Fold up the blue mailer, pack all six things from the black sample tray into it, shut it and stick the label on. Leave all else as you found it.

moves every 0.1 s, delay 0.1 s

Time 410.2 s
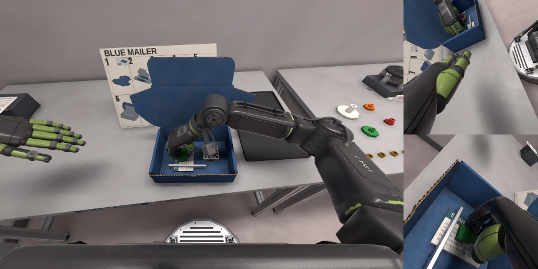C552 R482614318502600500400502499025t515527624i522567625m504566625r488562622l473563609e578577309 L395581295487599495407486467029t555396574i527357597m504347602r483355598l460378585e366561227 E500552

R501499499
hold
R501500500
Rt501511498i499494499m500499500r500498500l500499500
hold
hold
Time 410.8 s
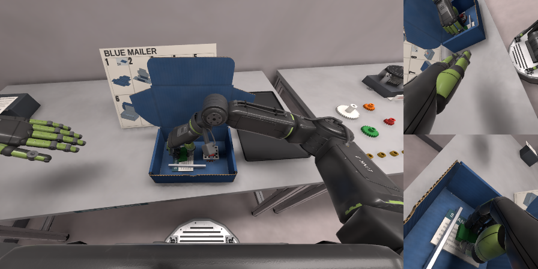C552 R482614318502600500400502499020t515529624i521565625m504564624r488562622l473563609e578577309 L395581295487599495407486467029t555396574i527357597m504347602r483355598l460378585e366561227 E500552

R501499500500500500500t501508498i500495499
hold
R500500500t502509498i500492498m500498500r500499500l500498500
hold
R501499499
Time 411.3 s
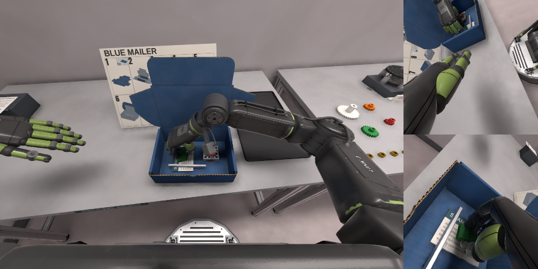C552 R482613318502600500400502499019t515531624i522566626m504563624r488560622l472562609e578577308 L395581295487599495407486467029t555396574i527357597m504347602r483355598l460378585e366561227 E500552

hold
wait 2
Rt501506498i499494498
Rt500502500i500498500
Rt500499500i500501500m500501500r500501500l500501500
Rt500497500i500503500m500504500r500504500l500504500
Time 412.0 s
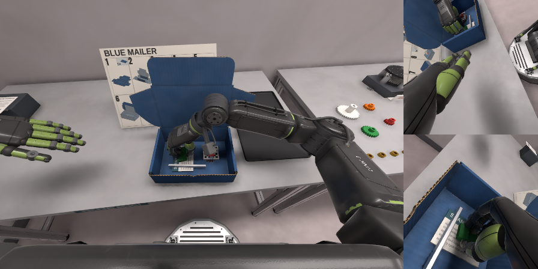C552 R482613317502600500400502499019t515530624i522566626m504562624r488559622l472561609e578577308 L395581295487599495407486467029t555396574i527357597m504347602r483355598l460378585e366561227 E500552

Rt500495500i500506500m500506500r500506500l500506500
Rt501484500i500516499m500515501r500520500l500517500
Rt500487500i500513499m500514501r500517500
Ri499507500l500513500
Rt500497500i499500500
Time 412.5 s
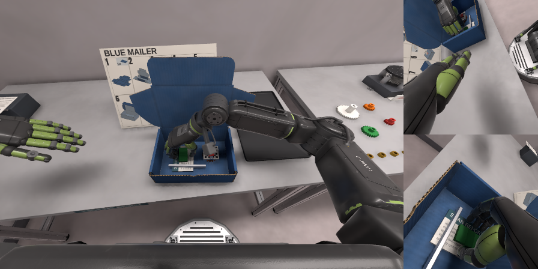C552 R482613317502600500400502499048t515516624i522581625m504577625r488578622l472577609e578577308 L395581295487599495407486467029t555396574i527357597m504347602r483355598l460378585e366561227 E500552

Rl500503500
Ri500499500
hold
R501498500
R501492500
R501483499
R503472498500503500500
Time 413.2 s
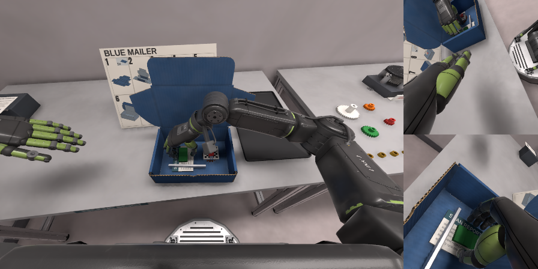C552 R482611318502600500400502499050t515514624i521580625m504579625r488580622l472582609e578576309 L395581295487599495407486467029t555396574i527357597m504347602r483355598l460378585e366561227 E500552

R504464498500507501500
R507462499500511502500
R508464499500514502500
R508468500500515501500
R507471501500516500500
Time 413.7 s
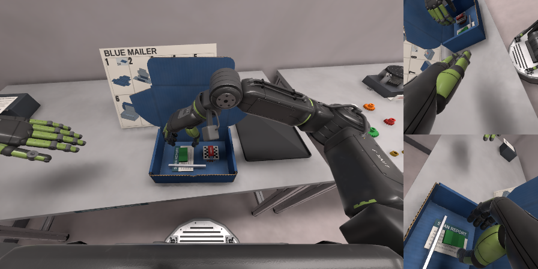C552 R485593317500600500401500517050t515514624i521580625m504579625r488580622l472582609e581568310 L395581295487599495407486467029t555396574i527357597m504347602r483355598l460378585e366561227 E500552

R507473501500516500500
R508474500500516500500
R508475499500517500500
R508475499500517500500
R508475500500516500500
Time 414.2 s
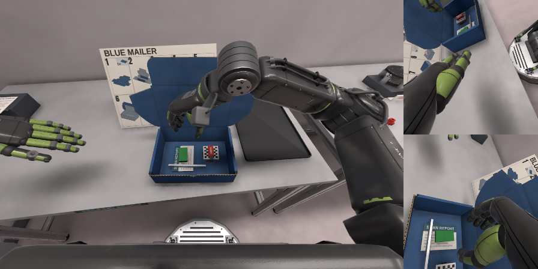C552 R488579318500600500412500547050t515514624i521580625m504579625r488580622l472582609e582558311 L395581295487599495407486467029t555396574i527357597m504347602r483355598l460378585e366561227 E500552

R507473502501516500500
R507473503501516500500
R507473503501516501500e497474500
R508473502501516501500
R509472502502517501500
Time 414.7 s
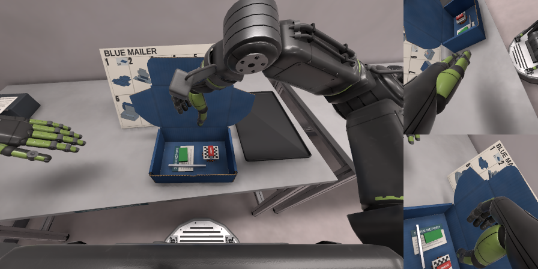C552 R492563319499600502433498574050t515514624i521580625m504579625r488580622l472582609e581543312 L395581295487599495407486467029t555396574i527357597m504347602r483355598l460378585e366561227 E500552

R508472504502517501500
R508472506502516501500
R508474506502515501500
R508477505501514501500e498475494
R507482503501511501500e500475493
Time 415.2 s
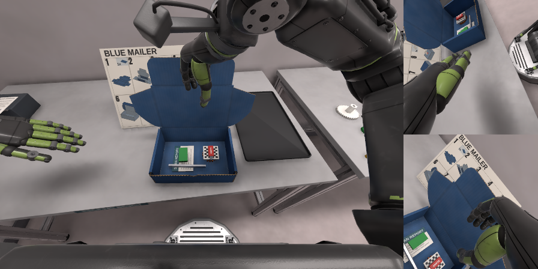C552 R496550322497600505455494589050t515514624i521580625m504579625r488580622l472582609e579533311 L395581295487599495407486467029t555396574i527357597m504347602r483355598l460378585e366561227 E500552

R505486502501508500500
R503492501501504500500e499489497
hold
hold
hold
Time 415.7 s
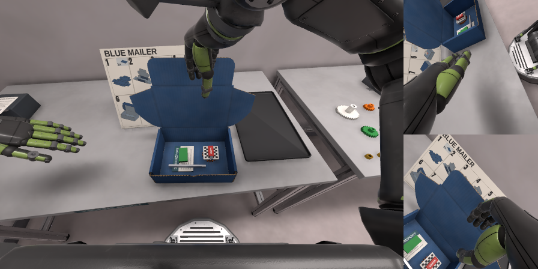C552 R497546323498600507464493593050t515514624i521580625m504579625r488580622l472582609e579525308 L395582295487599495407486467029t555396574i527357597m504347602r483355598l460378585e366561227 E500552

R501500500 L501499500
R501500502 L501499501 B499500500
R502499503 L501499503 B497500500
R502499504 L502499504 B495501500
R502499504 L502498505 B494501501
R502499506 L502498507 B493501501
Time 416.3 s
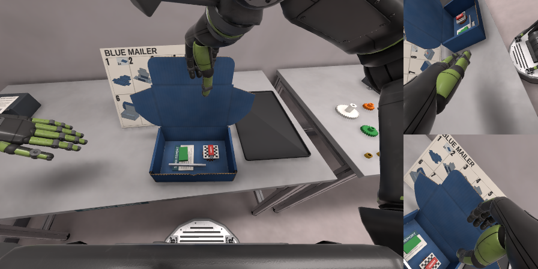C552 R497546325498600507464493593050t515514624i521580625m504579625r488580622l472582609e579526308 L395582297487599495407486467029t555396574i527357597m504347602r483355598l460378585e366560228 E500552

R502499508 L502499509 B491501501
R503499510500501500500 L503499510 B490501501
R503499510 L503499511 B489501501
R503499511 L503499512 B488501501
R504499513 L503499513 B487501501
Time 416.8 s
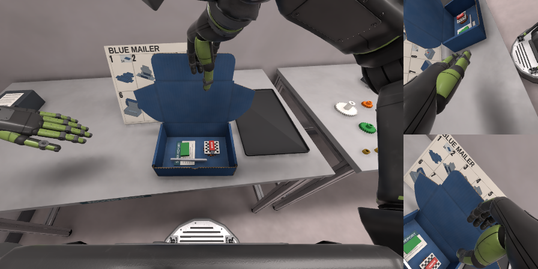C552 R498546331498600506465493593050t515514624i521580625m504579625r488580622l472582609e580527309 L396582303487599495407486467029t555396574i527357597m504347602r483355598l460378585e365557233 E500552

R504499513 L503498514 B486501501
R503499514 L503498515500501500500 B485502501
R503499515 L503498515 B484502501
R503499515 L503499516 B484502501
R504499515 L503499517 B484501502
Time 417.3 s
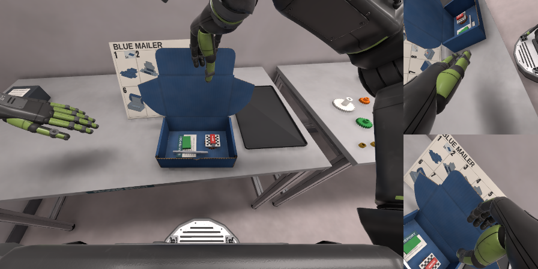C552 R499546339498600506465493593050t515514624i521580625m504579625r488580622l472582609e580529310 L397582312487599494406486467029t555396574i527357597m504347602r483355598l460378585e365551240 E500552

R504499516 L503499517 B484501502
R504499516500501500500 L504499517 B483502501
R504499516 L504498516 B483502501
R503499515 L502499516 B484502502
R503499514 L503499516 B485502502
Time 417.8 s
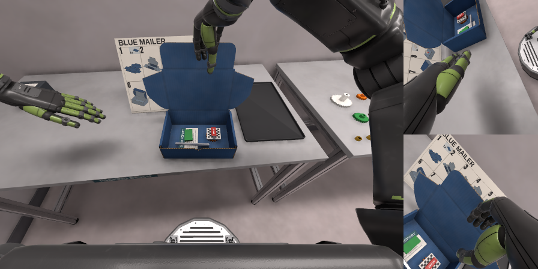C552 R501546348498600506465494594050t515514624i521580625m504579625r488580622l472582609e580530310 L398582321487599494406486467029t555396574i527357597m504347602r483355598l460378585e365546249 E500552

R504499515 L504499516 B485501501
R504499515 L504498515501501500500 B485501501
R504499513 L504498514 B486501501
R503498511 L503498512 B487502501
R502499511 L502499511 B488502501
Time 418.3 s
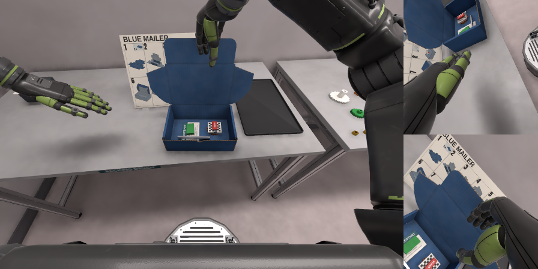C552 R502546356498600506465494594050t515514624i521580625m504579625r488580622l472582609e579532311 L399582330487599495406487468029t555396574i527357597m504347602r483355598l460378585e367542256 E500552

R502500511e499498500 L502499511e504492511 B489501501
R503499509 L502499510 B490501501
R505498507501501501500 L503498508 B492501501
R503499506 L502498506 B493501501
R501499505500500500500 L502498505 B494500500
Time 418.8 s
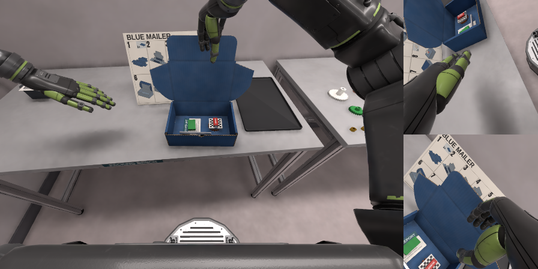C552 R503546362498600507466493594050t515514624i521580625m504579625r488580622l472582609e578531311 L400582336487599495406487468029t555396574i527357597m504347602r483355598l460378585e369539261 E500552

R501499503 L502499504 B496500500
B498500500
R502499500
L501499500
hold
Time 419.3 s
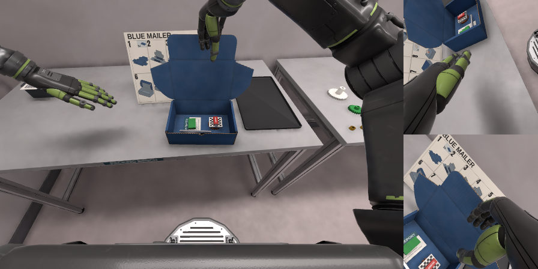C552 R503546364498600506466493594050t515514624i521580625m504579625r488580622l472582609e578531311 L400582337487599495406487468029t555396574i527357597m504347602r483355598l460378585e370539263 E500552

hold
hold
R502492501501503500500
R503486503502506501500
R504482506503510501500
R505481510503513501500
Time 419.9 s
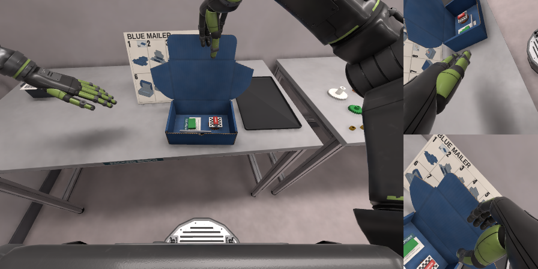C552 R504542365498600508472491596050t515514624i521580625m504579625r488580622l472582609e576529310 L400582338487599495406487468029t555396574i527357597m504347602r483355598l460378585e370539263 E500552

R505483517504514501500
R506487524504514500500
R506493529503512500500
R505500532503510500500
R503514525502506500500
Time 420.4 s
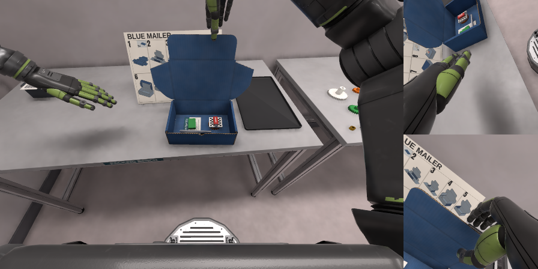C552 R507536378500599514496486599050t515514624i521580625m504579625r488580622l472582609e567525311 L400582338487599496406487468029t555396574i527357597m504347602r483355598l460378585e370539263 E500552

R501526515501503500500
R500531505e503514504
R500529499
R501523495
R503517494
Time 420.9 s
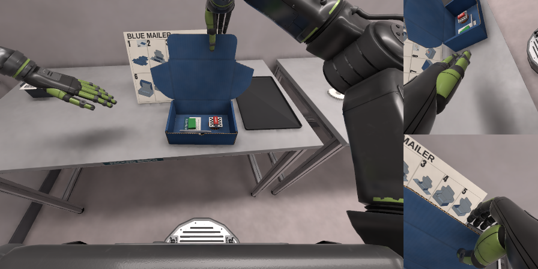C552 R506548384500599515500485599050t515514624i521580625m504579625r488580622l472582609e568530312 L401582337487599495406487468029t555396574i527357597m504347602r483355598l460378585e370539262 E500552

R502508496
hold
R501499499
hold
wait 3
R501498498
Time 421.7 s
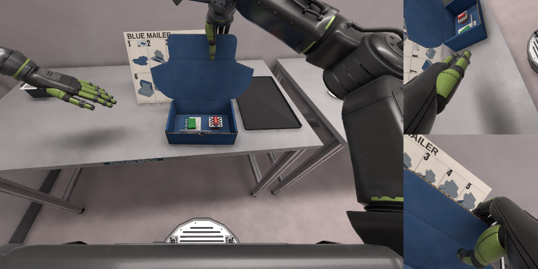C552 R507553383500599515500485599050t515514624i521580625m504579625r488580622l472582609e570533313 L400582337487599495406487468029t555396574i527357597m504347602r483355598l460378585e370539262 E500552

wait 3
Rt500505500i500495500m500495500r500495500l500496500
hold
Rt500505500i500495500m500495500r500495500l500496500
Rt500504500i500495500m500495500r500495500l500496500
Rt500504500i500495500m500495500r500494500l500496500
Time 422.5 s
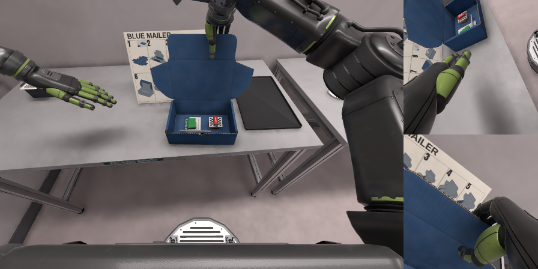C552 R507553382500599516500484599038t515520624i521573625m504573625r488574622l472577609e570533313 L400582338487599495406487468029t555396574i527357597m504347602r483355598l460378585e370539262 E500552

Ri500495500m500495500r500495500l500496500
Rt500504500i500495500m500495500r500494500l500495500
Rt500504500i500495500m500495500r500494500l500495500
Rt500504500i500495500m500495500r500494500l500495500
Rt500504500i500494500m500495500r500494500l501494500
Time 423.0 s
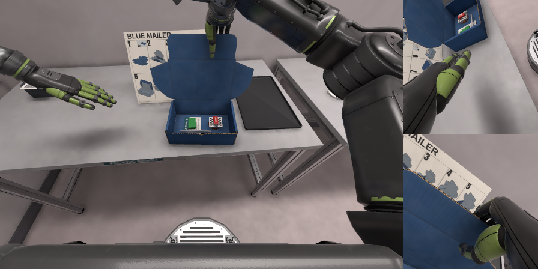C552 R507553382500599516500484599026t515525624i521566626m504565625r488565622l472570609e570533313 L400582338487599495406487468029t555396574i527357597m504347602r483355598l460378585e370539262 E500552

Rt500504500i500494500m500495500r500494500l501494500
Rt500504500i500494500m500495500r500494500l500494500
Rt500505500i500494500m500495500r500494500l500494500
Rt500505500i500494500m500495500r500494500l500494500
Rt500505500i500494500m500495500r500494500l500494500
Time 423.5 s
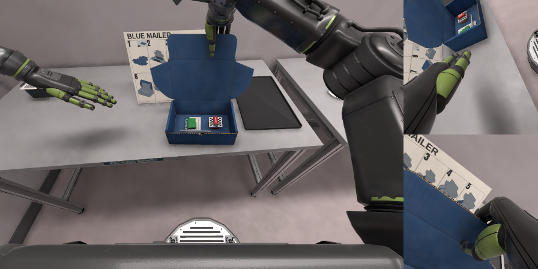C552 R507553382500599516500484599012t515531624i521557626m504558625r488556622l472561610e570533313 L400582338487599495406487468029t555396574i527357597m504347602r483355598l460378585e370539262 E500552

Rt500505500i500494500m500495500l500494500
Rt500505500m500495500l500495500
Rt500503500
Rt501510497i500494498m500499499r500497499l500494500
Rt502520492i499488495m500497497r500496498l501498499
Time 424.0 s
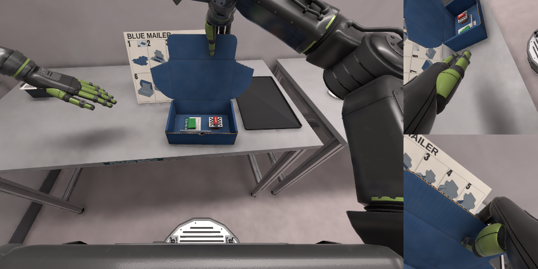C552 R507553382500599515500485599001t515535625i521551626m504551626r488552622l472554610e570533313 L400582338487599495406487468029t555396574i527357597m504347602r483355598l460378585e370539263 E500552

Rt503528487i498485493m500495496r501495498l501497499
Rl502497499
Rt503528488i497485494m501494498l501498499
Rl501497499
hold
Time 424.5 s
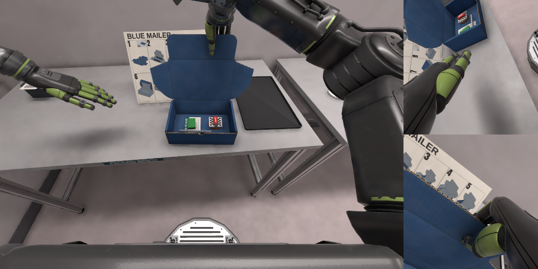C552 R507553382500599515500485599000t516537624i524549625m504550624r488550622l472552610e570533313 L400581338487599495406487468029t555396574i527357597m504347602r483355598l460378585e370539262 E500552

Rt502528487i496485493l501498499
hold
hold
R502499499503501500500
R501498498507501500500
R501499498510501500500
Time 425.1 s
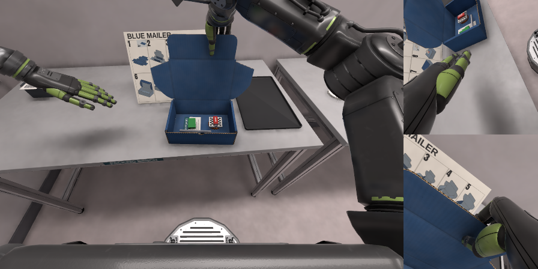C552 R507553382501598518500482598000t515537624i521549625m505550625r488550622l472552609e571533313 L400582338487599495406487468029t555396574i527357597m504347602r483355598l460378585e370539262 E500552

R501499497512501500500
R501500497514501500500
R501500497516500500500
R501501497516500500500
R501501496516500500500e509505498
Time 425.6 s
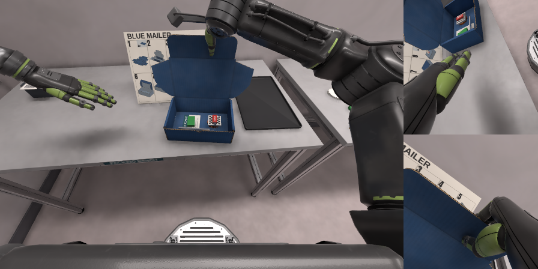C552 R507553382501591542501458591000t516537624i521550625m505550624r488549622l472552609e576536312 L400581338487599496406487468029t555396574i527357597m504347602r483355598l460378585e370539263 E500552

R501501495516500500500
R501501495516500500500
R502502496516500501500
R502502495516500501500
R501501494516500500500
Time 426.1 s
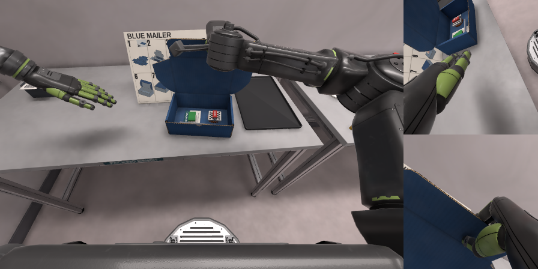C552 R507554381501575566500434575000t515537624i521550625m505549624r488549622l472551609e581540311 L400581338487599495406487468029t555396574i527357597m504347602r483355598l460378585e370539263 E500552

R501500494517500500500
R501500494516500501500e502509500
R501501495514500501500
R501501496512500501500
R501501496509500501500
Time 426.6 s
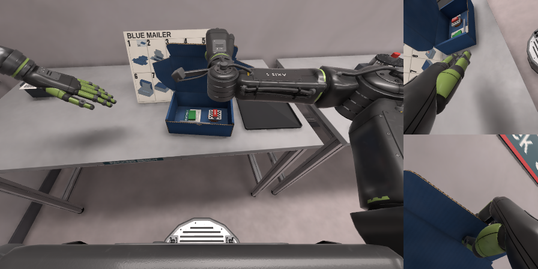C552 R507554379501555583500417555000t515537624i521549625m505549624r488549622l472551609e582545311 L400581338487599495406487468029t555396574i527357597m504347602r483355598l460378585e370539263 E500552

R501500497
hold
R501498499502500500500t504528487
hold
hold
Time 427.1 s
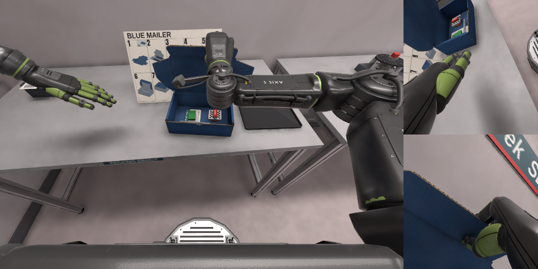C552 R507554379502551586500414551000t515537624i521549625m505549624r488549622l472552609e582547311 L400581338487599495406487468029t555396574i527357597m504347602r483355598l460378585e370539263 E500552

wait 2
R501500498503500501500
R501502497505500501500
R501504496508499500500
R500504496511499500500
R501504497512500500500e496508502
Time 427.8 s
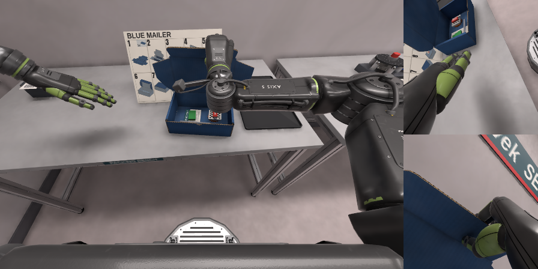C552 R507555378502546589499411546000t515537624i521549625m505549624r488549622l473552609e582549311 L400581338487599495406487468029t555396574i527357597m504347602r483355598l460378585e370539263 E500552

R501504497513500500500
R501504497514500500500
R501505496514500500500
R501505496513500500500
R501504497512499500500
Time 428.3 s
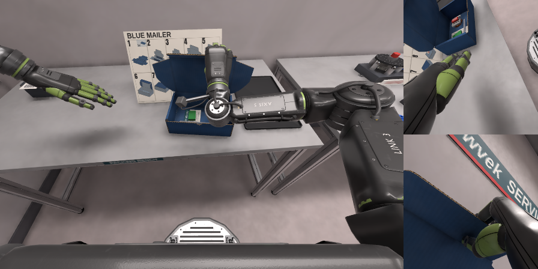C552 R506556377502524597498403524000t515537624i521549625m505550624r488550622l473552609e581554312 L400581338487599495406487468029t555396574i527357597m504347602r483355598l460378585e370539263 E500552

R501503498510499500500e495505501
R500503498507500500500
R500502499504500501500
R501501499
hold
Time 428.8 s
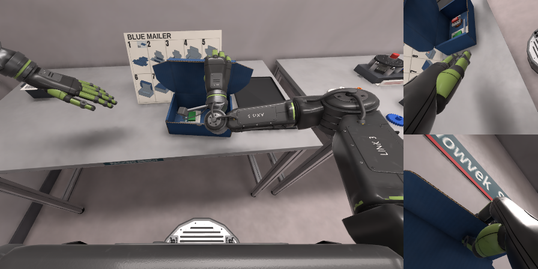C552 R506559376502509600497400509000t515537624i521550625m505550625r488550622l473552609e579558312 L400582338487599495406487468029t555396574i527357597m504347602r483355598l460378585e370539263 E500552

hold
hold
Rt505527488m500494496l500498499
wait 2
R501501500501500500500
R501502500
R501503500502500501500
R500505500502500501500
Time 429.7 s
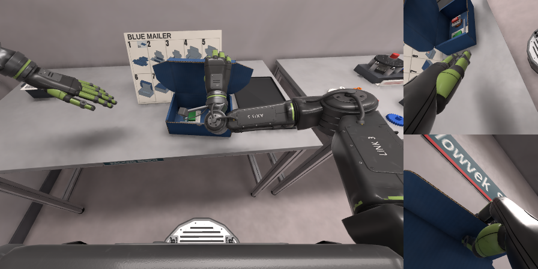C552 R506559376502507600497400507000t516538624i521550625m505550624r488550622l472552609e579559312 L400582338487599496406487468029t555396574i527357597m504347602r483355598l460378585e370539263 E500552

R500506500502500500500
R501508500
R501509501501499500500
R501509502
R500510503500500501500
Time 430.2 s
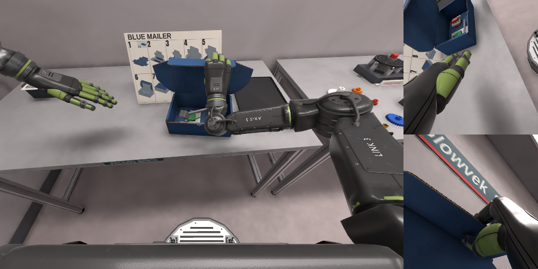C552 R506560377502503600496400503000t516539624i521551626m505551625r488551622l472551609e578560313 L400582338487599496406487468029t555396574i527357597m504347602r483355598l460378585e370539263 E500552

R500511502500500501500t504524489i498482492m500492496
R500510502500500500500
R500509502
hold
hold
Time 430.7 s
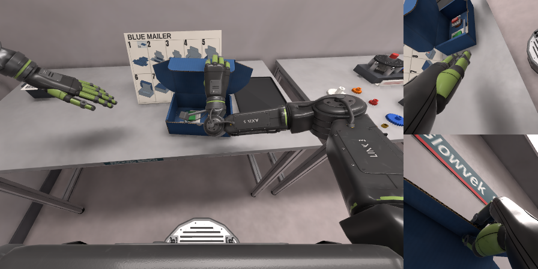C552 R506562377502500600497400500000t516539624i522551626m504551625r488551622l472550608e577562313 L400582338487599496406487468029t555396574i527357597m504347602r483355598l460378585e370539263 E500552

hold
hold
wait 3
R501508501
R501509502
R501510503
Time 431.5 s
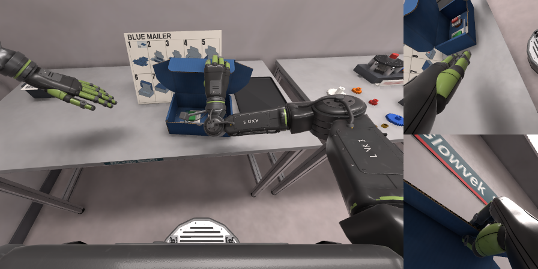C552 R506562377502500600497400500000t516539624i522552626m504552625r488551622l473550608e577562313 L400582338487599496406487468029t555396574i527357597m504347602r483355598l460378585e370539263 E500552

R501510503
R501511502
R501511502
hold
R501510503t503526488m501492496
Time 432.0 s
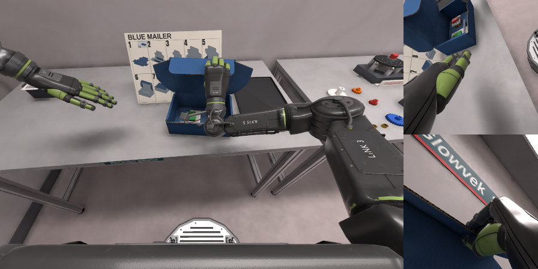C552 R506563378502499600497400499000t516539624i522552626m504552625r488551622l473550608e577563313 L400582338487599496406487468029t555396574i527357597m504347602r483355598l460378585e370539264 E500552

hold
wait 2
Lt504502501i500501502
Lt519519512i498509510m500506506r500502502
Lt522548530i496518517m500519515r501511510l502502504
Lt500576544i495532523m500533519r503521517l505507508
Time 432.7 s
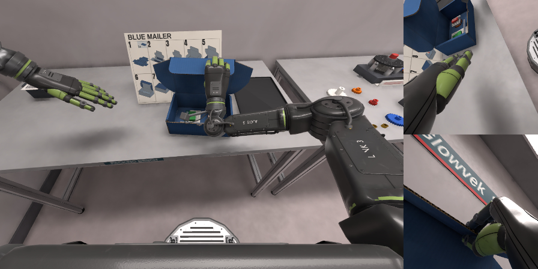C552 R506563378502499600497400499000t516539624i522552626m504553625r488552622l473550608e577563313 L400582338487599496406487468031t561400576i526359600m504348604r483356598l460378585e370539264 E500552

Lt456590540i496525516m500535516r504524517l509514514
Lt442571521i498519510m500524508r504526514l509515513
Lt458541505m500515503r502518508l506509507
Lt483519497l503505503
Lt491507498
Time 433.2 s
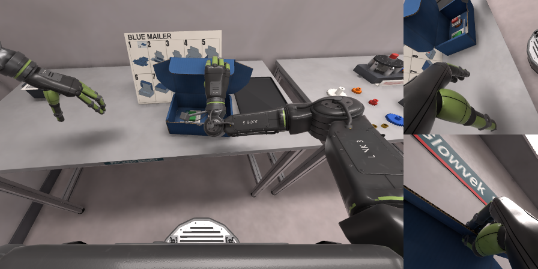C552 R506563378502499600497400499000t516539624i522552626m504553625r488552622l473550608e577563313 L400582338487599496406487468096t522508625i521393624m504392625r488391621l471394601e370539264 E500552

R501500501500500500500 Lr500501500
hold
hold
hold
hold
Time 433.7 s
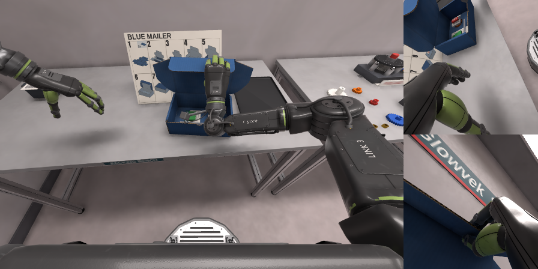C552 R506562378502498600497400498000t516539624i522552626m504552625r488551622l473550608e577563313 L400582338487599495406487468096t515512623i521394624m504394625r488393622l472396602e370539263 E500552

R501499499500500500500
hold
hold
Ri498483492m501493497r500496498
R501499499500500500500
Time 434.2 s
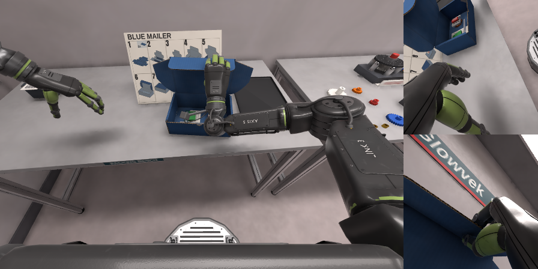C552 R506561378502497600497400497000t516539624i522551626m504552625r488551622l472550608e577563312 L400582338487599495406487468096t515512623i521394624m504394625r488393622l472396602e370539263 E500552

hold
hold
hold
Rt503523490i501483493m500494497l501499500 Lt500496501i500503501m500502500r500502500l500501501
Rt501511496i501493498m500497499r500498499l501500500 Lt500484501i500512501m500512500r500512500l500509505
Rt500499500i499500500m500501500r500501500l500501500 Lm500512500
